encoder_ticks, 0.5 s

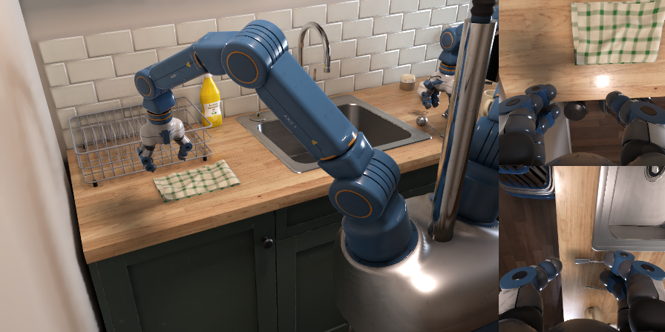R joints 54 16 36 103 -33 55 -4, 418 -401 1047, 9 0 -100, 100 0 9, 50, tips 0 -37 116, 15 36 117, -15 36 117. L joints 31 19 -2 86 -12 57 61, 444 483 1073, 16 -2 -99, 0 -100 2, 60, tips 0 42 116, 15 -41 118, -15 -40 118. Torso joints 193. Camera -603 672 1604, 81 -33 -48, -39 -92 -5
2667,2234,2463,3224,1675,2679,2006,50,0,-37,116,15,36,117,-15,36,117,2399,2263,2029,3027,1910,2701,2745,60,0,42,116,15,-41,118,-15,-40,118,193

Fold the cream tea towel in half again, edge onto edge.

2668,2233,2463,3224,1675,2679,2005,50,0,-37,116,15,36,117,-15,35,117,2385,2247,2023,3044,1888,2707,2762,60,0,42,116,15,-41,118,-15,-41,118,193
